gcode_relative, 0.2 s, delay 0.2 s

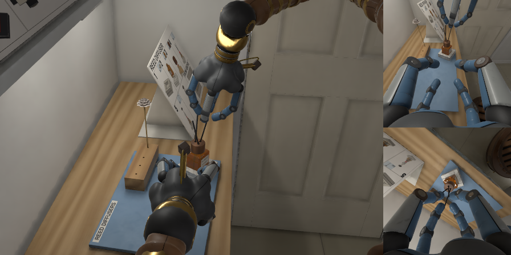R 540 -316 227, 24 -10 -97, -4 99 -11, 26, tips 0 -23 179, 22 0 179, 0 22 179, -22 0 179. L 503 -59 186, 21 -89 -41, -62 -44 65, 60, tips 0 40 179, 40 0 179, 0 -40 179, -40 0 179. Camera 269 619 787, 27 -80 -53, -94 -33 2

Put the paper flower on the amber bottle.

T1 G91 G1 X11.3 Y-4.3 Z3.4 A0.7 B0.7 C-2.2 S78.6
T1 M100 (thumb) 0.0 -11.1 -0.5
T1 M100 (index) 10.6 0.0 -0.1
T1 M100 (middle) 0.0 10.6 -0.1
T1 M100 (ring) -11.7 0.0 0.4
T2 G91 G1 X0.0 Y0.0 Z0.0 A0.0 B0.0 C0.0 S60.2
